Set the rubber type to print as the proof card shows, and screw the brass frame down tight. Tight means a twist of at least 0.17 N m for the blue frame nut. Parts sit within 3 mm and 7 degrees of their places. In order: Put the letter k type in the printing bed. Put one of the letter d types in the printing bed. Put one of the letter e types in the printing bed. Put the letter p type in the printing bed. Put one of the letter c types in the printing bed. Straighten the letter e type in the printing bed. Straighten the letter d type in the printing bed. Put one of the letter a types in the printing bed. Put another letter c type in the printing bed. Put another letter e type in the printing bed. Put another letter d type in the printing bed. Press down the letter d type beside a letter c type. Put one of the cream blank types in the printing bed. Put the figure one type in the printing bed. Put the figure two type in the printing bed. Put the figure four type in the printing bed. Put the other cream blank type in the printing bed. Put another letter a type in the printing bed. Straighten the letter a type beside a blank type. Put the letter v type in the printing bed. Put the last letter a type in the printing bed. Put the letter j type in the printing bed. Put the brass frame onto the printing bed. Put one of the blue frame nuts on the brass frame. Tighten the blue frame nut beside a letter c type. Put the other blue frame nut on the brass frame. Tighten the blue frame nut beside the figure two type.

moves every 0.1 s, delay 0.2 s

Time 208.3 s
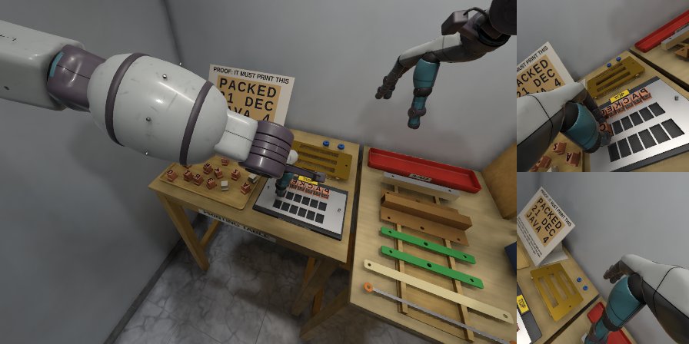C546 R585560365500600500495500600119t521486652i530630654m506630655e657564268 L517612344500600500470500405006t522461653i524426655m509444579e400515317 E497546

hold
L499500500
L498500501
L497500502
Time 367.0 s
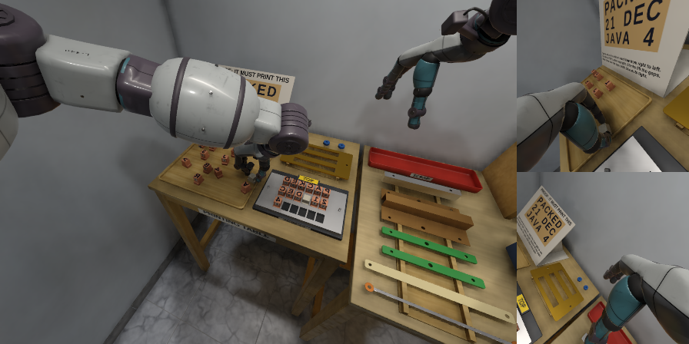C546 R585560365500600500495500600119t521486652i530630654m506630654e657564268 L495616360500600500582500442011t521464653i523420655m509446593e413522323 E497546

hold
hold
hold
L501501499
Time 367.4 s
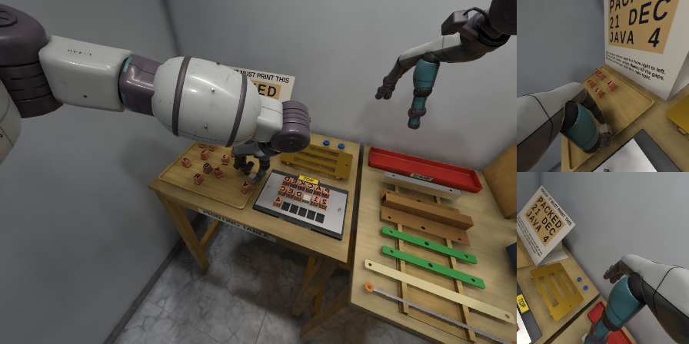C546 R585560365500600500495500600119t521486652i530630654m506630654e657564268 L495615360500600500585500447011t521464653i523420655m509446593e413523323 E497546

L501502499
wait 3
L500501500
hold
L500502500
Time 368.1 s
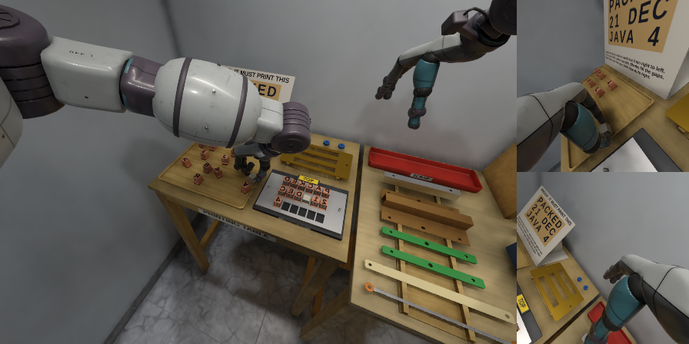C546 R585560365500600500495500600119t521486652i530630654m506630654e657564268 L495616359500600500585500447011t521464653i523420655m509446593e413523323 E497546

hold
hold
hold
Lt500496500i500503500
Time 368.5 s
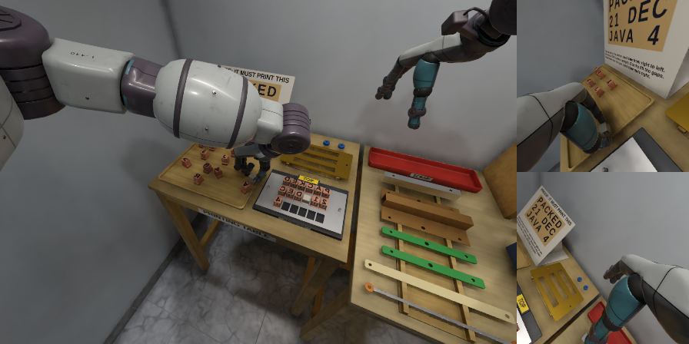C546 R585560365500600500495500600119t521486652i530630654m506630654e657564268 L495616359500600500585500447011t521464653i523420655m509446593e413524323 E497546

Lt500494500i501505500
Li501505500
Lt500498500i500501500
Lt501493498i501505498m500500499
Lt501488496i501510496m500501496
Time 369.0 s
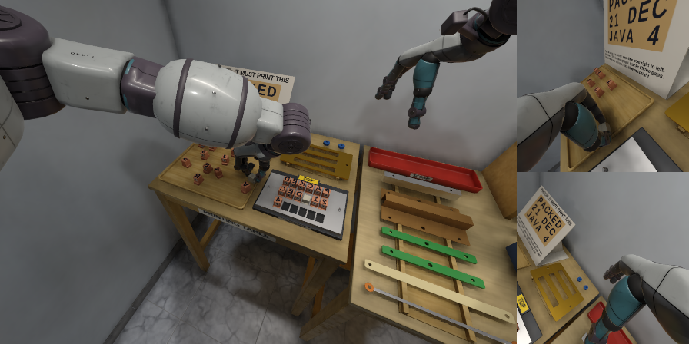C546 R585560365500600500495500600119t521486652i530630654m506630654e657564268 L495616359500600500585500447007t521462654i524423655m509446593e413524323 E497546

Lt501484495i502514496
Li502512496m500500496
Lm500500496
Lm500500496
